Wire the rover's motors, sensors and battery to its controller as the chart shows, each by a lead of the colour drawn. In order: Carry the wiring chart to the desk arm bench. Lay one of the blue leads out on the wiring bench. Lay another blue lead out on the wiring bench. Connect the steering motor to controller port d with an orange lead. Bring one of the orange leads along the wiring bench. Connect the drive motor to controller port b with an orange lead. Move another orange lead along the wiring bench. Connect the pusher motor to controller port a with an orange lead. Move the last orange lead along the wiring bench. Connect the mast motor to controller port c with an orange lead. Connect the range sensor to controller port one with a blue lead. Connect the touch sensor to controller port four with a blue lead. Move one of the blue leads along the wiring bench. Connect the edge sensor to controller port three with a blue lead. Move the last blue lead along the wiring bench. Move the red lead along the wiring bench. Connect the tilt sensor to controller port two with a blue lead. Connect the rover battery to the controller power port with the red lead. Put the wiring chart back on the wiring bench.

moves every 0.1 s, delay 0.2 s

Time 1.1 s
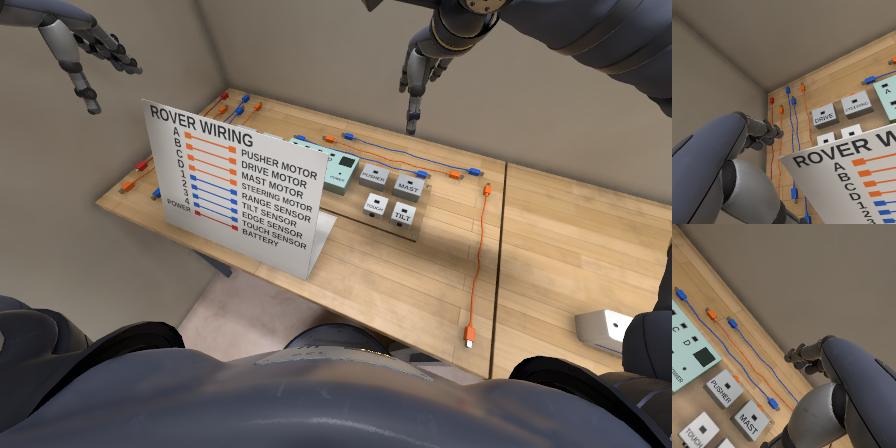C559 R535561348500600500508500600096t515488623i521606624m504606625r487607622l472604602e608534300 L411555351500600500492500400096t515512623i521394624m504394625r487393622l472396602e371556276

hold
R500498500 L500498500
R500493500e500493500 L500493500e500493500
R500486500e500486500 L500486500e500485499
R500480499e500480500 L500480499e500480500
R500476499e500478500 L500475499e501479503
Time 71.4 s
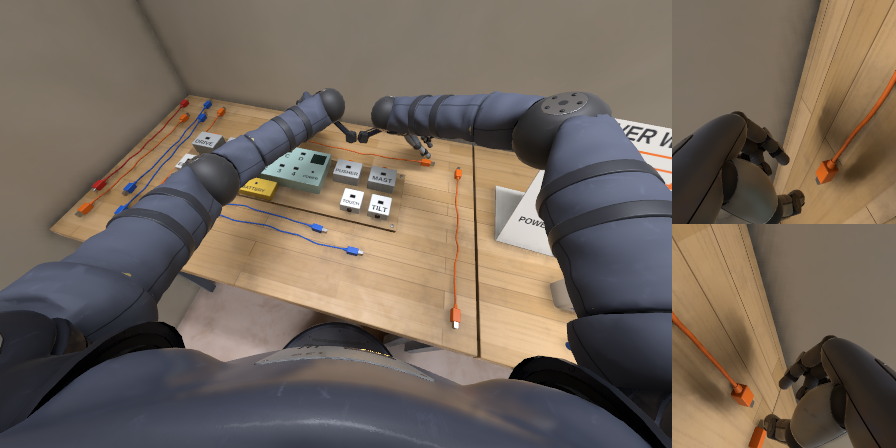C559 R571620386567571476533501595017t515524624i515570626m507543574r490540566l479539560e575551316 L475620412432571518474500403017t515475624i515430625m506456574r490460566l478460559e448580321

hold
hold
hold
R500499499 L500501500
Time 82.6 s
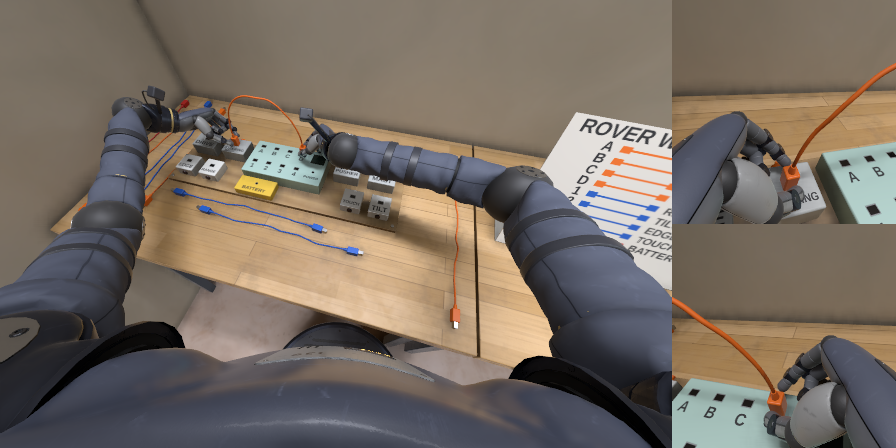C559 R481616383433570524530497595013t516527624i515567626m506543571r490541562l478540556e577577311 L426617395570570485477503403012t516472624i515434625m507457570r490459560l479461555e405589302

Rl500500501 Lt499500501m499500502r500502503
Rm500501502r500499501l501500501 Lr500501503l500500503
R502499499501500500500t500497500i500503500r500499501 L498499500501500500500t500503500i500497500
R511494494507500498500r500499502 L489494501507500498500t500503500r500499501
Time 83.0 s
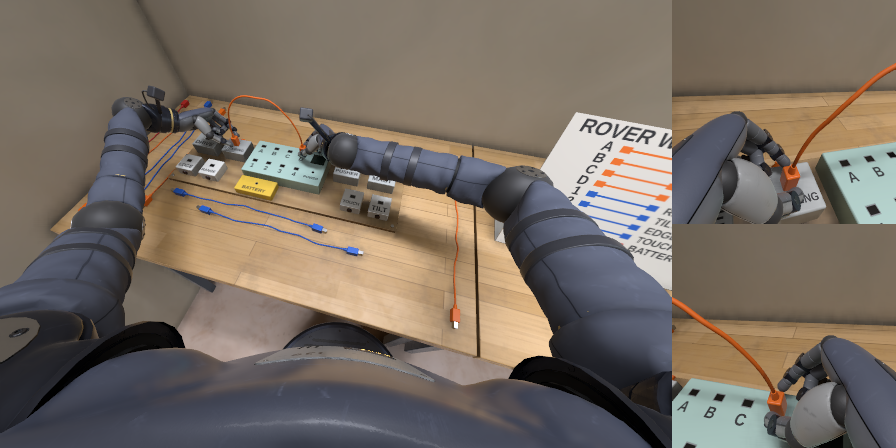C559 R481616383433570524530497595013t515527625i515567626m506542573r490541564l478540558e577577311 L426617395570570485477503403013t515473624i515434625m506457573r490461564l478460558e405589303

R519489487513500496500l500500501 L478489499513500496500r500499501
R514490476514500495500e521506491 L477490487515500496500r500499501
R503493466512500495500e513507493 L480493473513499498500
R492495457507499494500e504507496 L482495461508498502500
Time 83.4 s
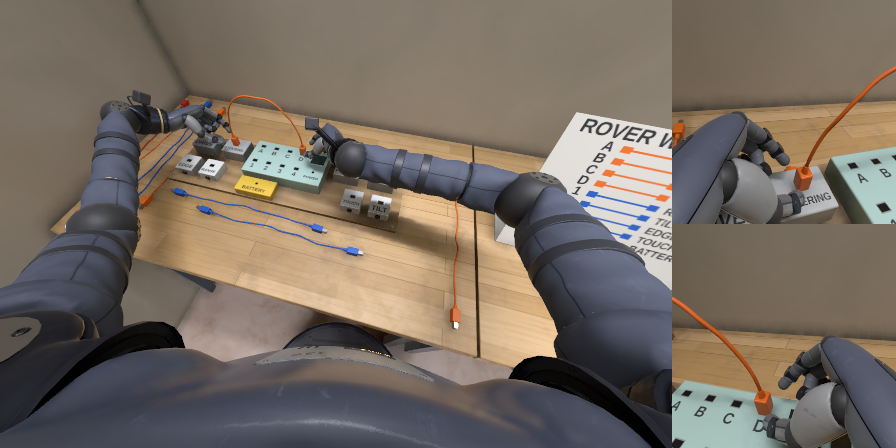C559 R486613378436569534530481594017t515524625i515569626m506543574r490540566l479539560e584579308 L419613393572569496477519405017t515476624i515431625m506457574r490460566l478461559e401592298

R487495451502499494500e497504499 L485496454503498504500
R485496449498498493500e491501502 L488495451501498506500
R488496450496498493500e489499504 L490495450499498507500
R503495456494498491500e499494503 L499494451497497510500
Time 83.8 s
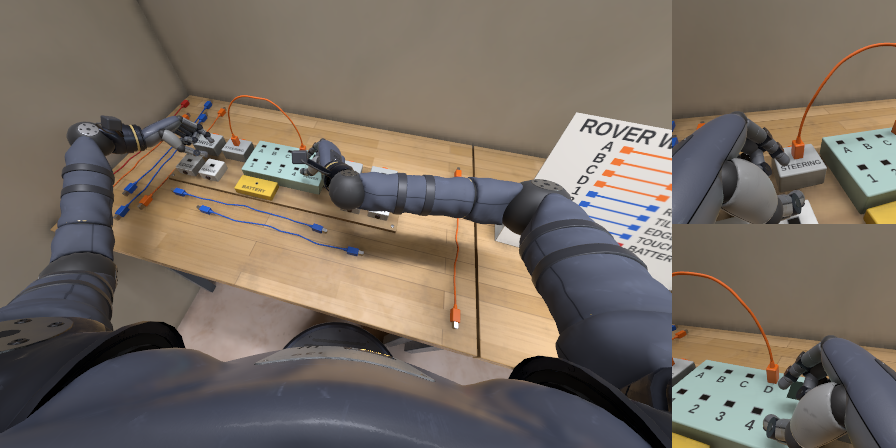C559 R483611358442573537526474593017t515524625i515569626m506543574r490540566l479539560e584581307 L412612375568573504479525406017t515476625i515431625m506457574r490460566l478461559e391600276

R522495465493498489500e514486501 L509493454496497512500
R539494478493498488500e529480497 L519492463497497512500
R548494489492498489500e538477492 L524493472497496512500
R552495496493498490500e541475487 L526494479497496511500
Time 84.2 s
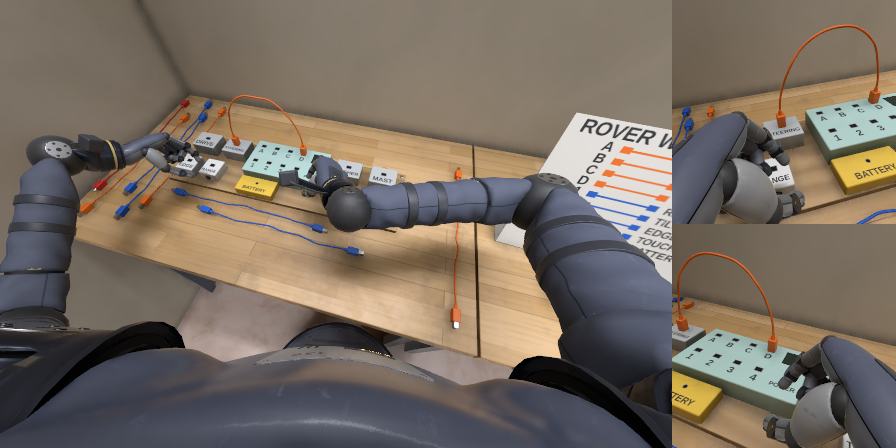C559 R488609343451582530521478595018t515524625i515569626m506543574r490540566l479539560e586578308 L413609357556582504480519404017t515476625i515431625m506457574r490460566l478461559e384600260

R552496499493498490500 L526495484497497510500
R552495501494498490500 L525496486497497510500
R551495501494498491500 L526496487497497510500
R551496497495499492500e537478473 L526495489498498509500
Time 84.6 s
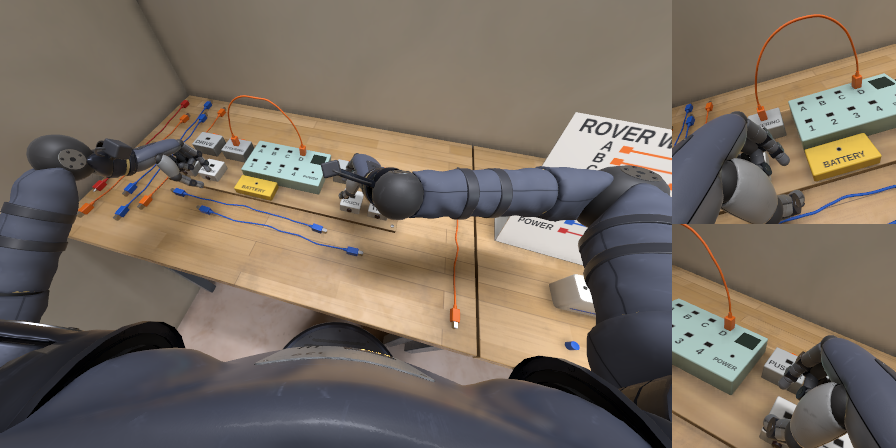C559 R511607341463591520516484598018t515524625i515569626m506543574r490540566l479539560e603569302 L423607349542591504483512402017t515476625i515431625m506457574r490460566l478461559e380596251

R551496493495499492500 L525495491498498508500
R550496489495499492500 L525496492498497508500
R550496487495499493500 L524496492498497508500
R550497487495498493500 L524496493498498508500
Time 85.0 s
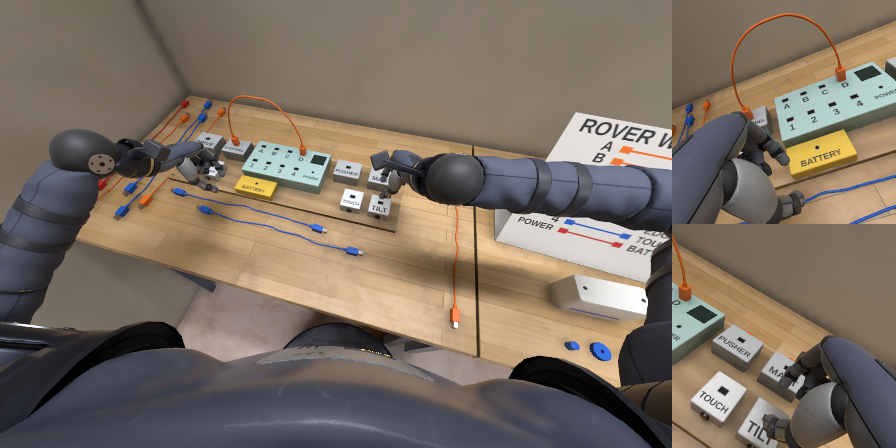C559 R536605338476596512512491599018t515524625i515569626m506543574r490540566l479539560e624559286 L435605343527596502487506401017t515476625i515431625m506457574r490460566l478461559e377591256

R549497487495498493500 L524496494498498508500
R546497488496499493500e521488460 L523497494498498507500
R543497490497499494500e516489462 L521497495499498507500
R537498492497499495500e513491467 L518498496499498506500
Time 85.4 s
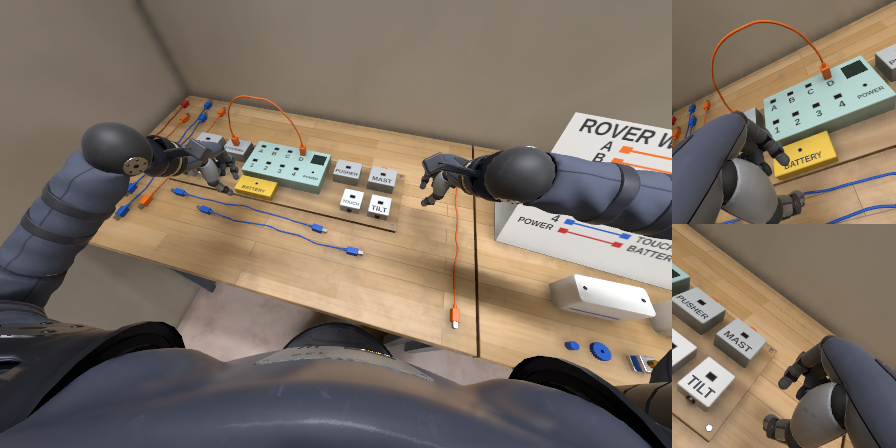C559 R556604333484599506509496599018t515524625i515569626m506543574r490540566l479539560e633555272 L444604341517599500489502401017t515476625i515431625m506457574r490460566l478461559e379591265

R529498494497500496500 L515498497499498504500
R516499497 L508499498499499502500
R505499499 L502499500
L500500500
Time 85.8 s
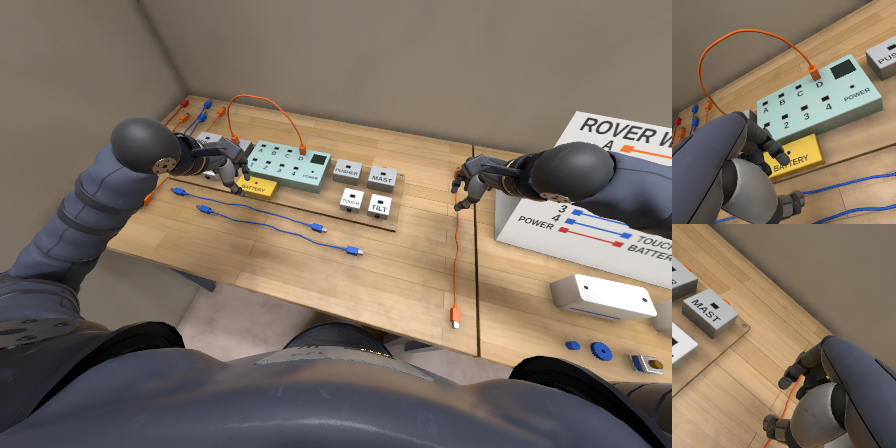C559 R570603329491600502508499600018t515524625i515569626m506543574r490540566l479539560e639551258 L451603339509600499493500400017t515476625i515431625m506457574r490460566l478461559e385593275

hold
B499500499
B494500493
B485500480
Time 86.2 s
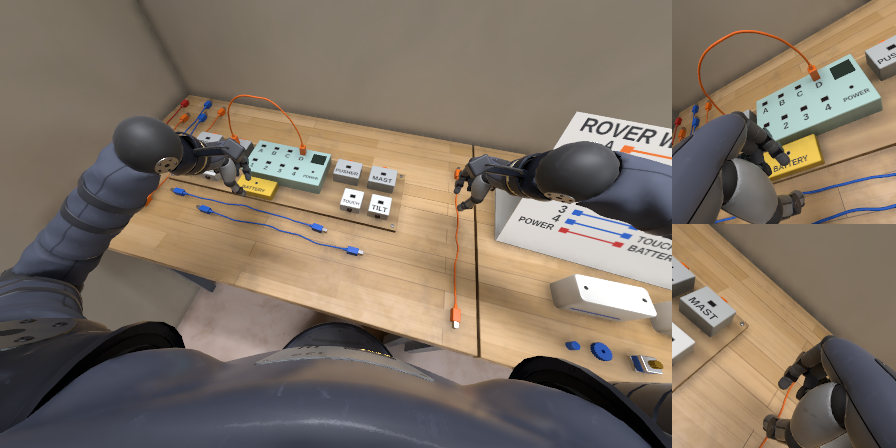C559 R571603329491600501508499600018t515524625i515569626m506543574r490540566l479539560e639550256 L451603339509600499492500400017t515476625i515431625m506457574r490460566l478461559e385594276

R501499498 B475501465
L501498497 B465502452
B456502443
R500499498 L501499498 B450503436
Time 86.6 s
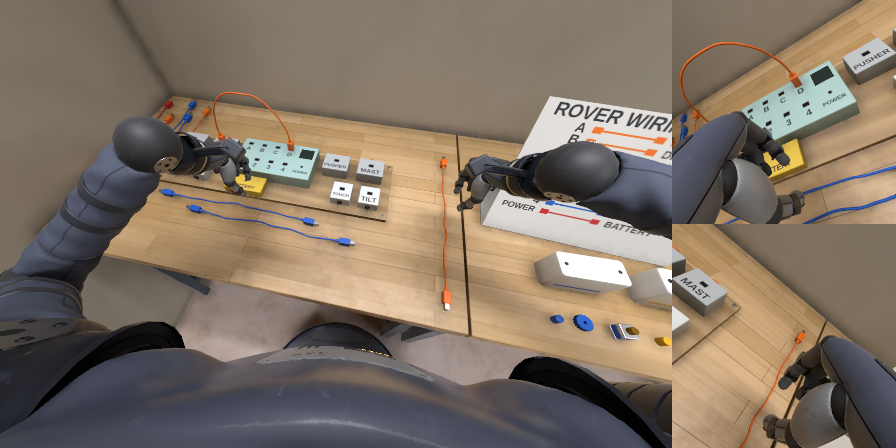C559 R571603329491600501508500600018t515524625i515569626m506543574r490540566l479539560e639550260 L451603339509600499492499400017t515476625i515431625m506457574r490460566l478461559e385594275

R499499498 L500499499 B447503430
B446504428
B446503429
R500500500 B449503433
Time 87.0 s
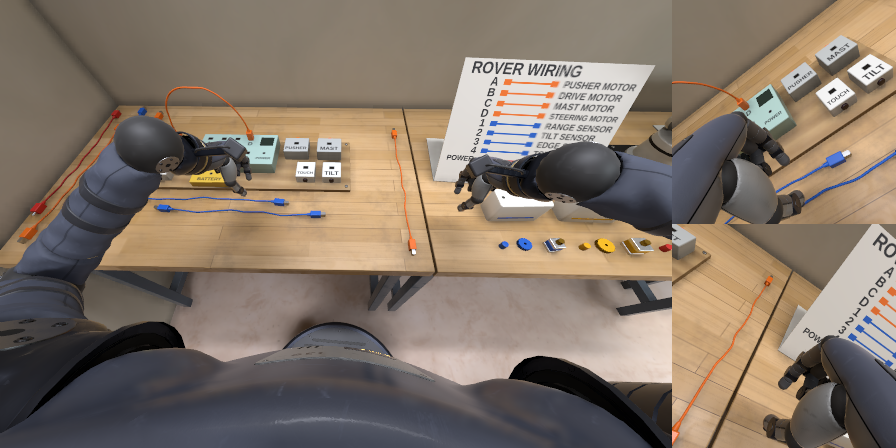C559 R571603329491600501508499600018t515524625i515569626m506543574r490540566l479539560e638550263 L451602339509600499492500400017t515476625i515431625m506457574r490460566l478461559e384594277

B455503440
B462502449
B471501463
B481501476
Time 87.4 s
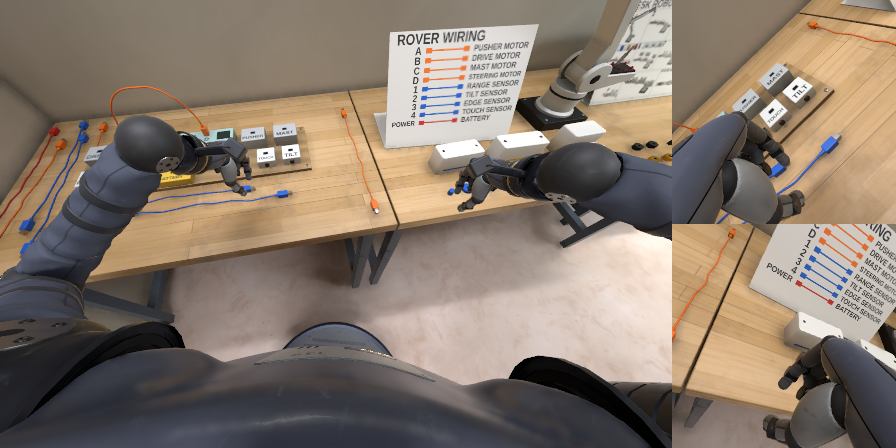C559 R571603329491600502508499600018t515524625i515569626m506543574r490540566l479539560e639551261 L451602340509600499492500400017t515476625i515431625m506457574r490460566l478461559e385594277

R498500503 L498501501 B492501489
B498500507
R499501503 B501500524
L498501500 B501500535
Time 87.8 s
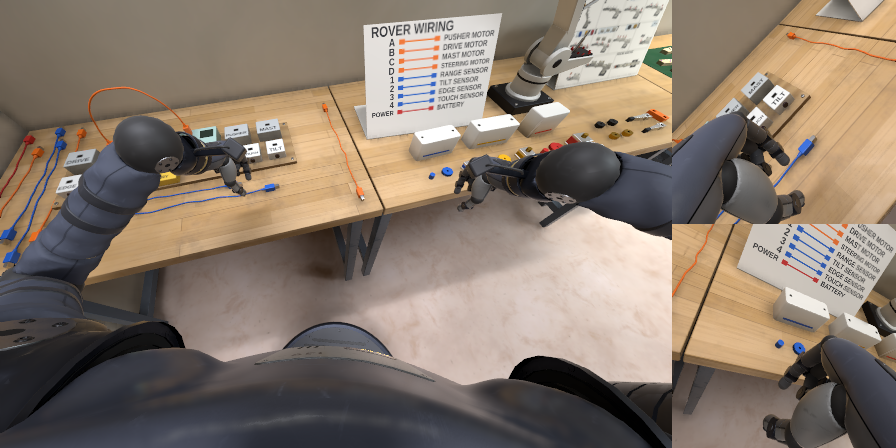C559 R571603329491600502508499600018t515524625i515569626m506543574r490540566l479539560e639551256 L451602339509600499492500400017t515476625i515431625m506457574r490460566l478461559e385594277

R498499499 B500500533
B500500520
R501500499 L502500500
hold
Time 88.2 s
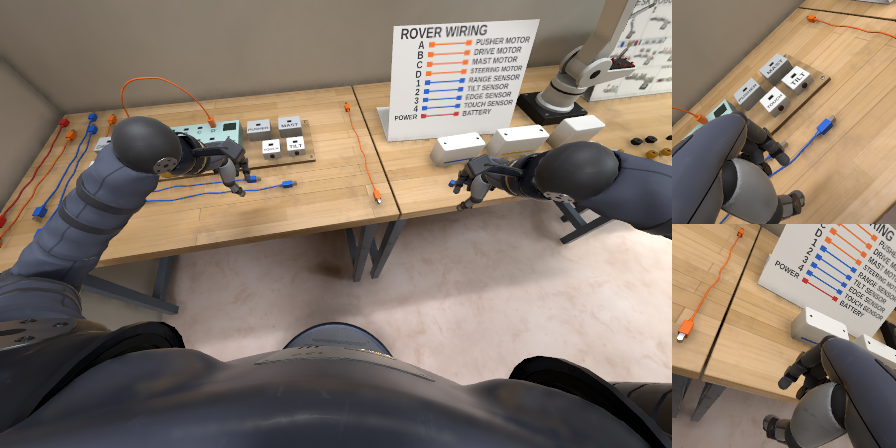C559 R571603329491600501508499600018t515524625i515569626m506543574r490540566l479539560e640550255 L451603339509600499492500400017t515476625i515431625m506457574r490460566l478461559e386593277

hold
hold
hold
hold
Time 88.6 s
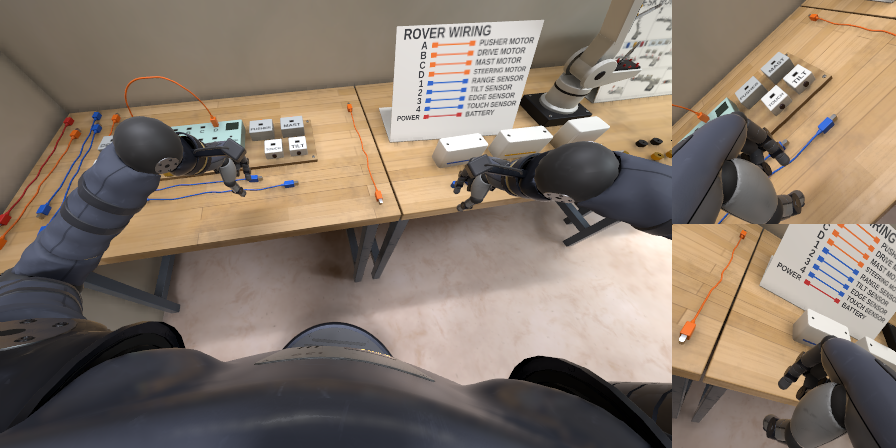C559 R571603329491600501508499600018t515524625i515569626m506543574r490540566l479539560e639551256 L451603339509600499492500400017t515476625i515431625m506457574r490460566l478461559e385594276

hold
hold
L503501501500502500500
L511502504499505499500
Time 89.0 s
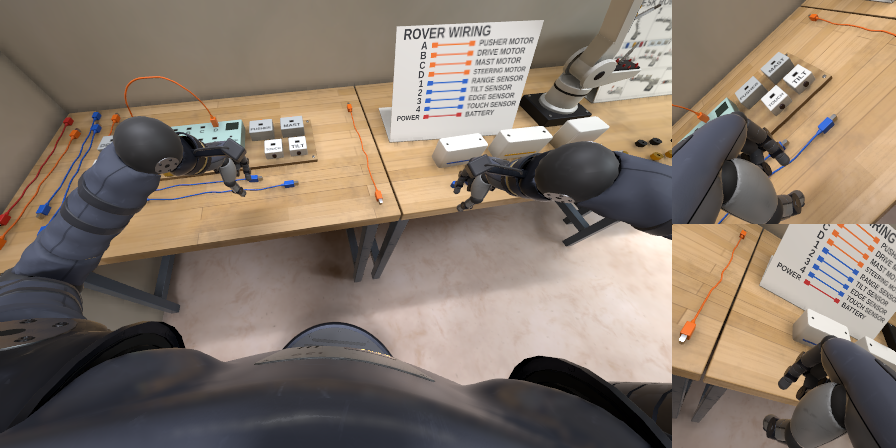C559 R571603329491600501508499600018t515524625i515569626m506543574r490540566l479539560e639551256 L451603339509600499492500400017t515476625i515431625m506457574r490460566l478461559e385594276

L521504507497510497500e509502513
L530505509496515497500e512501519
L539504511497519496500e517501525
L549503512497523495500e522499530
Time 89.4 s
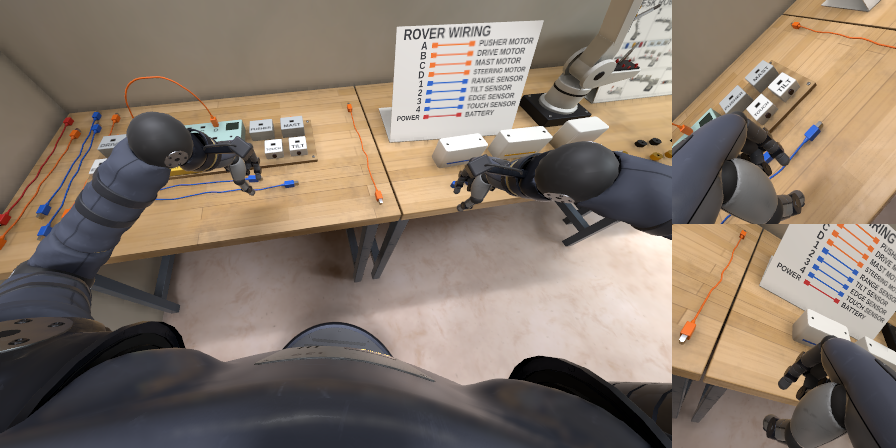C559 R571603329491600502508499600018t515524625i515569626m506543574r490540566l479539560e639551256 L458604341511599495481497402017t515476625i515431625m506457574r490460566l478461559e388595279

L556502511498526495500e526494535
L562499510499529496500e530491538
L565497509501530496500e533486540
L565495507502530497500e535479540
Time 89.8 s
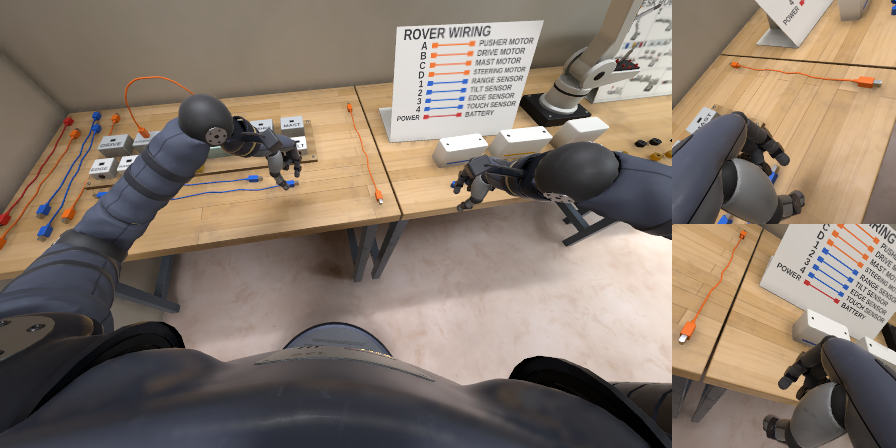C559 R571603329491600502508499600018t515524625i515569626m506543574r490540566l479539560e639550256 L480605345513598486447495415017t515476625i515431625m506457574r490460566l478461559e397594293

L563494505504529498500e536474538
L559492505505527499500e536469535
L553493505506524500500e535467530
L546493506507521500500e532466525
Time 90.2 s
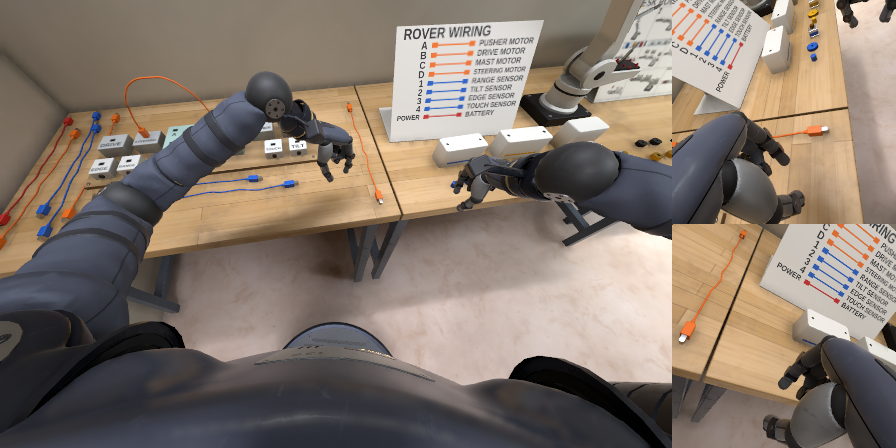C559 R571603329491600501508499600018t515524625i515569626m506543574r490540566l479539560e639550256 L507603348509598484416499446017t515476625i515431625m506457574r490460566l478461559e413585310

L539494507508517501500e529466520
L531495508508514502500e525468515
L523495509507511502500e522472511
L516496508506507501500e516480507
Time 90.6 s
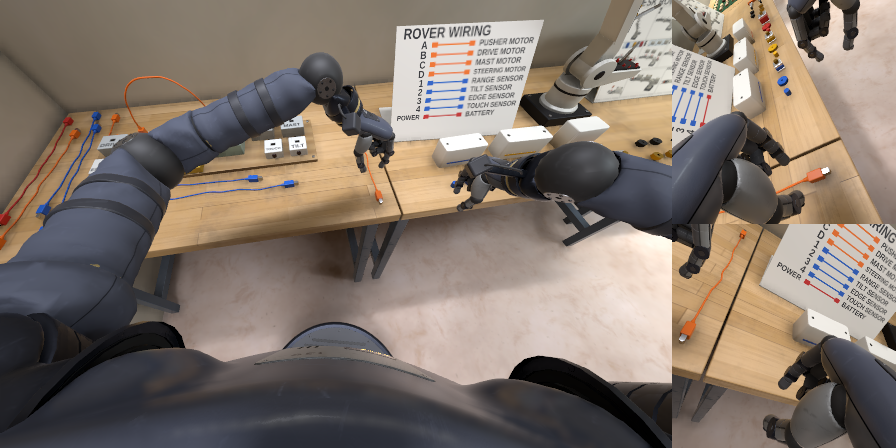C559 R571603329491600501508499600018t515524625i515569626m506543574r490540566l479539560e639551256 L526601351503600492404501473017t515476625i515431625m506457574r490460566l478461559e427570321

L510497506504504501500e510486504
L505498503502502500500e505492502
hold
hold
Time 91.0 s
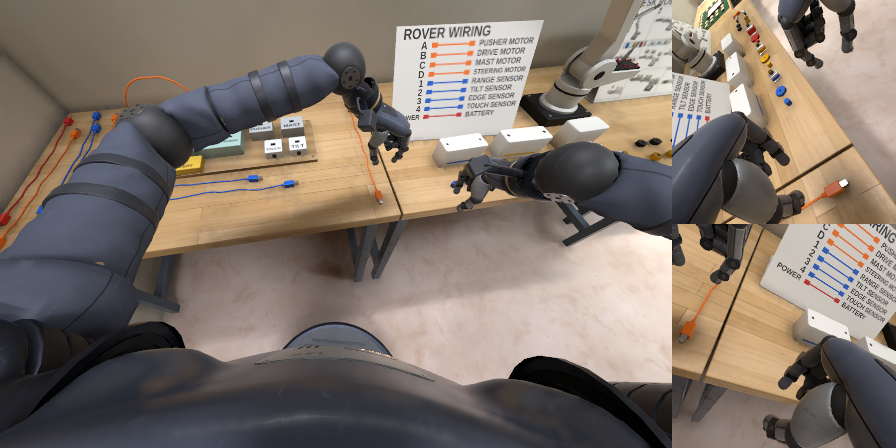C559 R571603329491600501508499600018t515524625i515569626m506543574r490540566l479539560e639550256 L532599355500600499401500483017t515476625i515431625m506457574r490460566l478461559e435561325

hold
R499498506500500497500 L499513500
R498496510499500494500 L499528500
R496495508499500492500 L499539500
R496495503499500490500 L499541501501500500500
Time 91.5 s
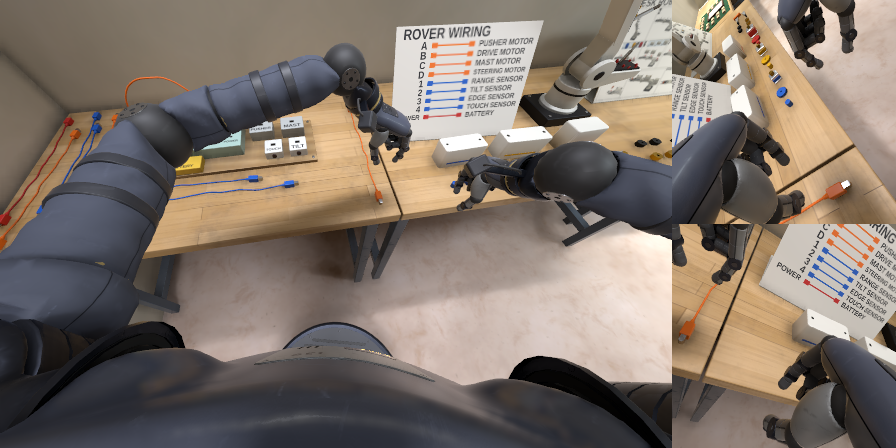C559 R571603330493600502508499600018t515524625i515569626m506543574r490540566l479539560e639550258 L533601355500600500401500483017t515476625i515431625m506457574r490460566l478461559e435561325

R496495501499499491500 L499533500
R497497499499500494500 L500522499
R497499490500500497500 L500510499
R498500482
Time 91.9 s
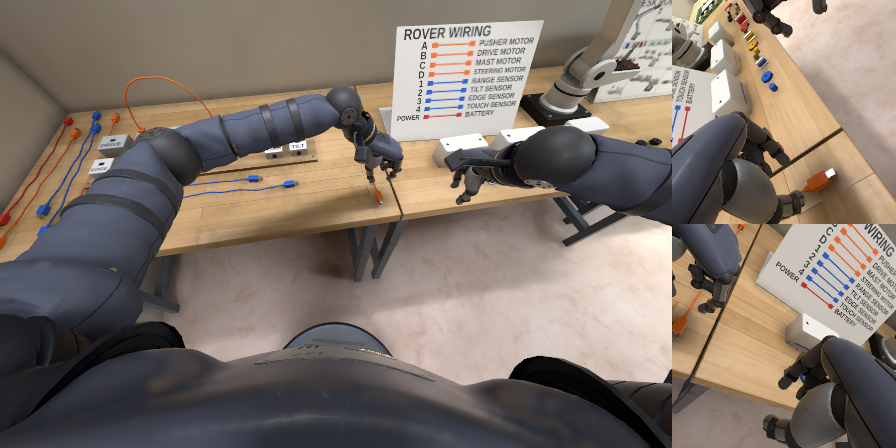C559 R570600332506600500508500600018t515524625i515569626m506543574r490540566l479539560e636549267 L532617355500600500401500484017t515476625i515431625m506457574r490460566l478461559e435570323

R499500485 L500500500
hold
L500500500
hold
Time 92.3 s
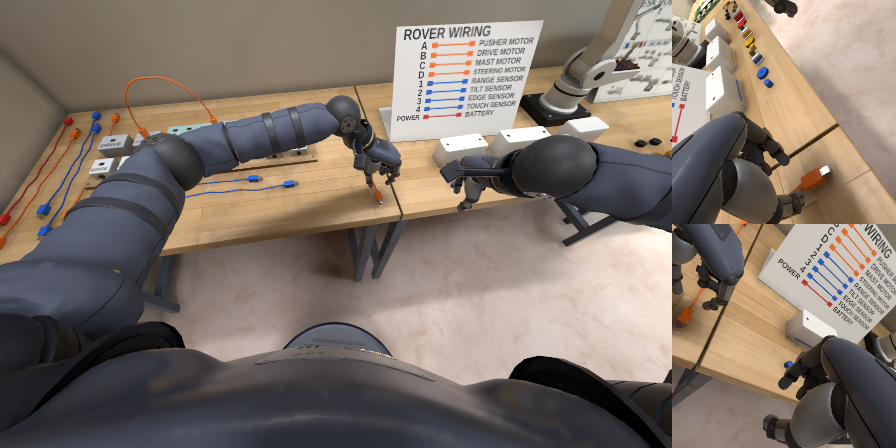C559 R569600327508600500508499600018t515524625i515569626m506543574r490540566l479539560e636549266 L532620355500600501401500484017t515476625i515431625m506457574r490460566l478461559e435572323

L500501500t500496500i500504500
L500511499t500495499i500504499
L501523499499500501500t500497500i500503500e503508498
L501526500t500497499i500503499e504509498
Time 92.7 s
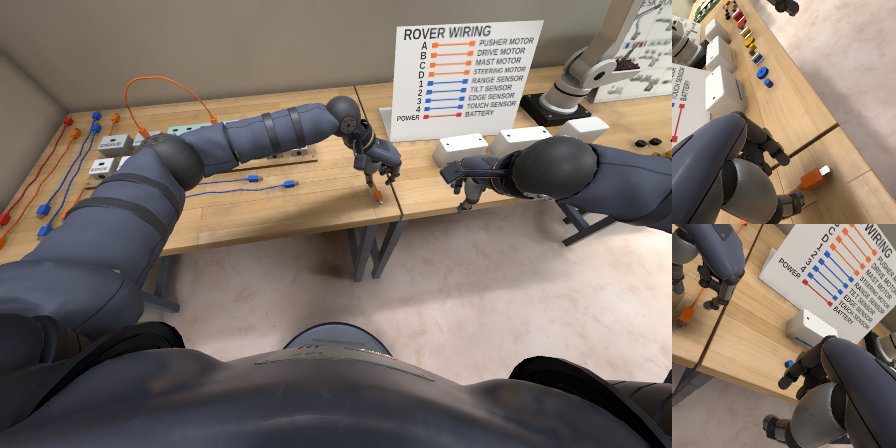C559 R569600327508600500508500600018t515524625i515569626m506543574r490540566l479539560e636549266 L532620355500600501401500483016t515475625i515432625m506457574r490460566l478461559e435572323

L500521499t500500501i499500500
L499512499t500497499i500503499
Lt500501500i500498500
Li500499501
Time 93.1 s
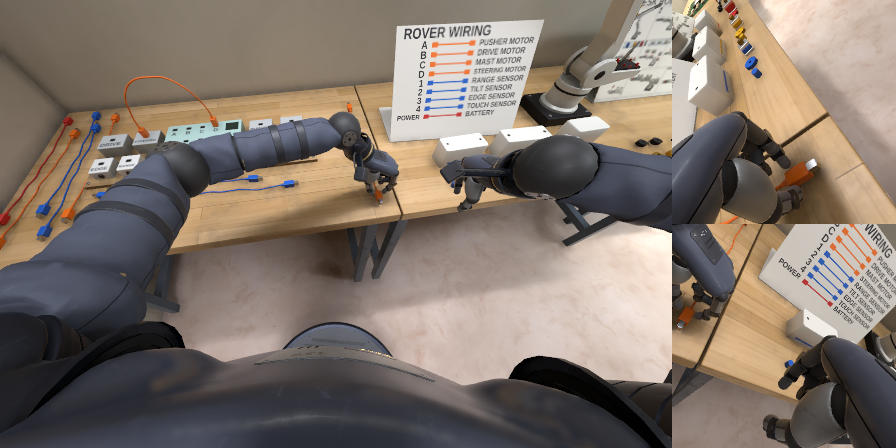C559 R569600327508600500508500600018t515524625i515569626m506543574r490540566l479539560e636549266 L533630355499600500401499484010t515471624i515435625m506457574r490460566l478461559e436575322

L500500500t500498501i500501501
Li500503500
Lt500495500i500506500
Lt500494500i500505500
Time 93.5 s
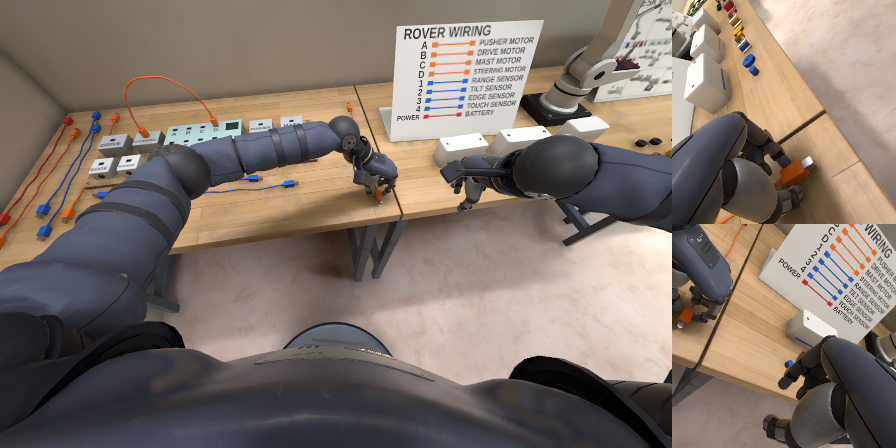C559 R569600327508600500508499600018t515524625i515569626m506543574r490540566l479539560e636549266 L532631355499600500401499483009t515470625i516435626m506457574r490460566l478461559e436576322

Li500505500
Lt500498499i500503499
Lt500494497i501507497m500500498r500500499l501500499
Lt501489496i502511496m500500497r500500497l501500497
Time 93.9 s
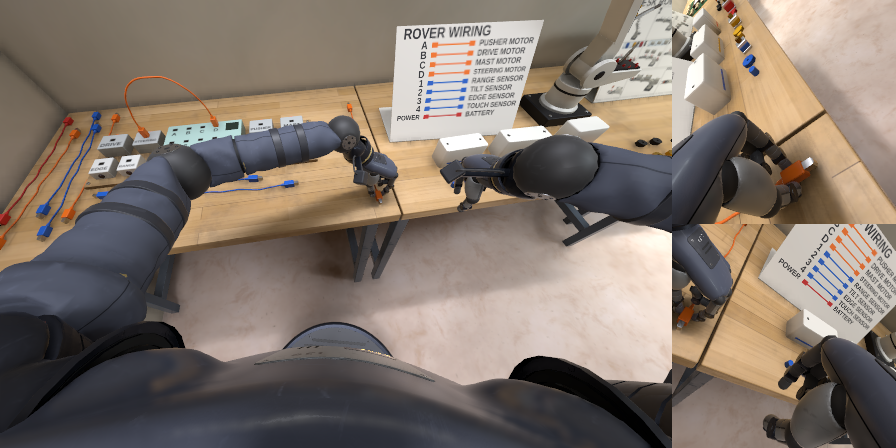C559 R569600327508600500508499600018t515524625i515569626m506543574r490540566l479539560e636549266 L533631355499600500401499483004t515467625i515439626m506457574r490460566l478461559e436576322

Lt501488496
Lm500500497r500500497l501500497
Lm500500497r500500497
Lm500500497l500500498
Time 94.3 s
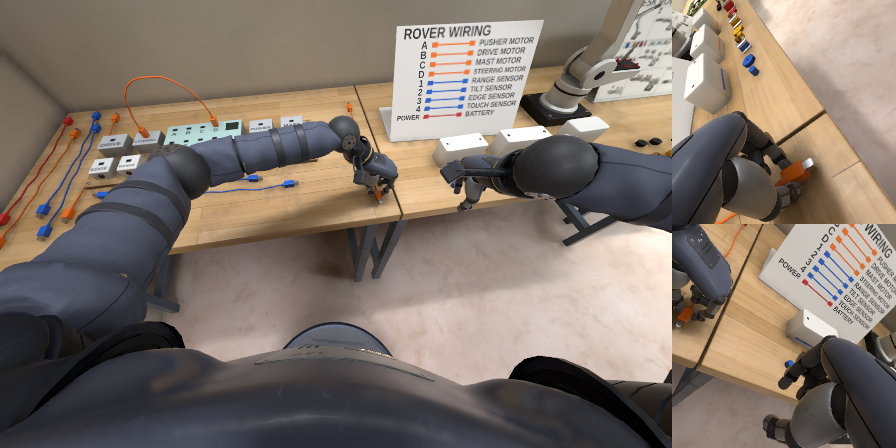C559 R569600327508600500508500600018t515524625i515569626m506543574r490540566l479539560e636549266 L532631355499600500401499483003t515466624i516440625m506456571r490460563l479461557e436576322

Lm500500497r500500497l500500498
L500498500t501487496i501512496m500500497l500500498
L499488496t501484495i502515495m500500497r500499497l500499498
L499475492t502484495m500500497
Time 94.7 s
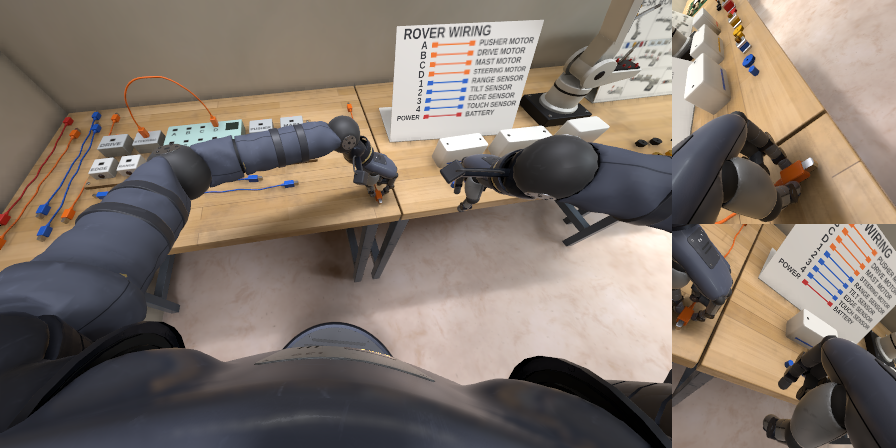C559 R569600327508600500508499600018t515524625i515569626m506543574r490540566l479539560e636549266 L532631355499600500401499483003t515466624i516440625m506456568r490460560l479461554e436576322

L498463489i503516494m500500497l500499499
L497454487m500499498r500499499l500499499
L496450488e492473505
L496448489499501500500e492472504
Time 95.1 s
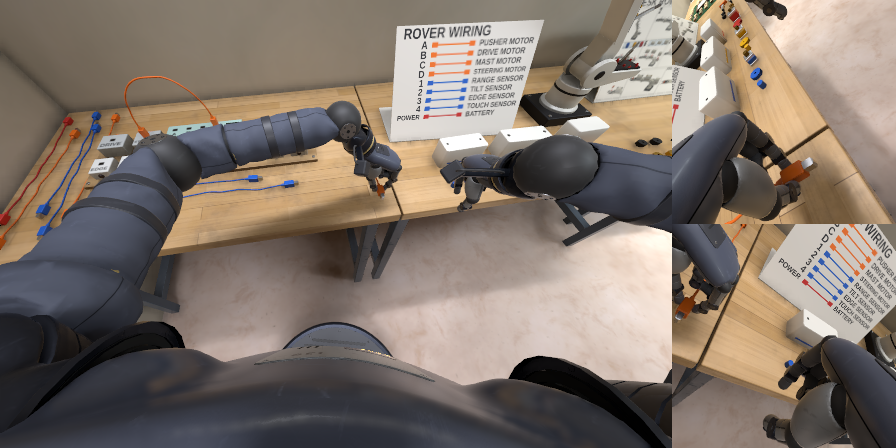C559 R569600327508600500508500600018t515524625i515569626m506543574r490540566l479539560e636549266 L532618351499600500401499483002t515465624i516440625m506456564r490459557l478459552e434572323

L496446490m500500499r499499499l500499499e496471504
L496446491499501500500
L496445494500501500500
L495445495500502500500
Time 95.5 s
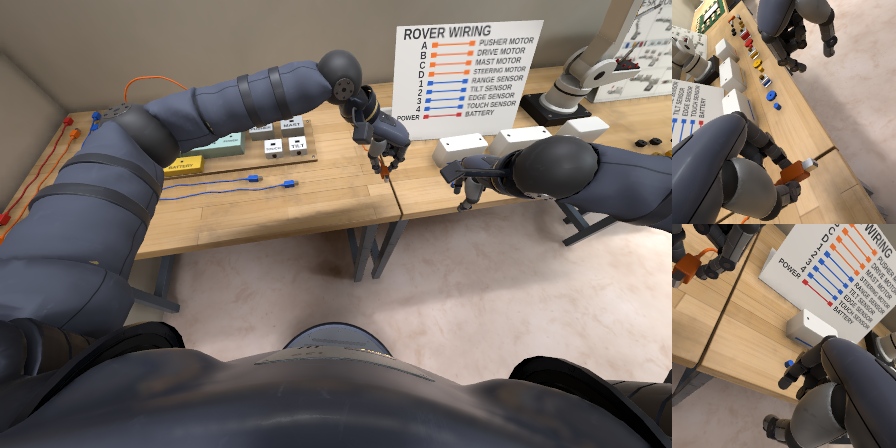C559 R569600327508600500508500600018t515524625i515569626m506543574r490540566l479539560e636549266 L530595346500600500401500484003t515465624i516440625m506455563r490458556l478458551e430560324

L492446496
L489447497499503500500e498472499
L482450496500505500500e492475497
L474454495500507500500e487478495
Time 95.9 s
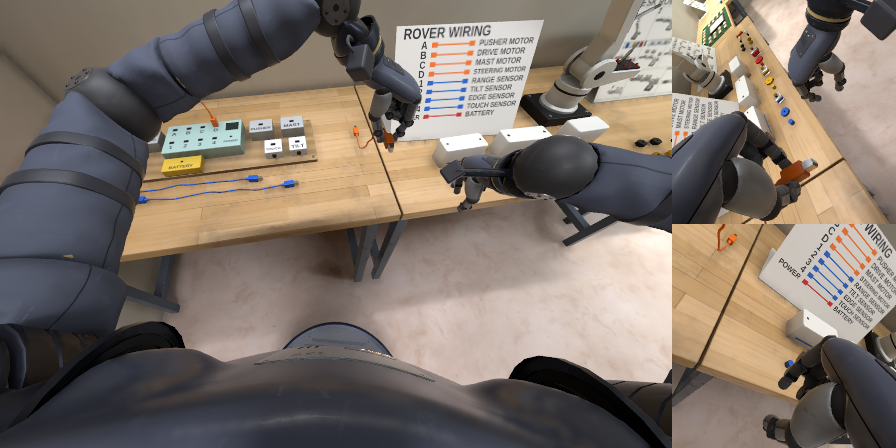C559 R569600327508600500508500600018t515524625i515569626m506543574r490540566l479539560e636549266 L527572344500600500401500487003t515465624i516440625m506455562r490458556l478458551e430548325

L464462494500509500500e479488493
L456471494499511500500e476494492
L450482493499513501500
L447490492500514501500
